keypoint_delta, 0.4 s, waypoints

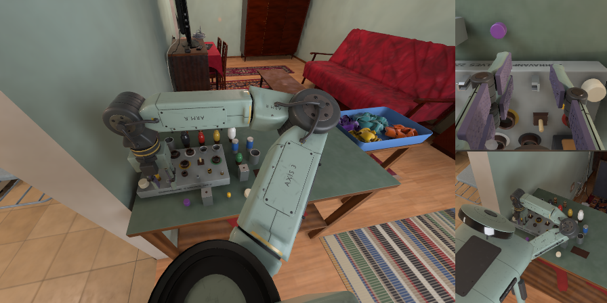R -198 410 267, 0 100 0, -98 0 -18, 40. Base. Camera 531, 0 71 70, 100 0 0

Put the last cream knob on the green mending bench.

R417495527504500501495500500 B500500500
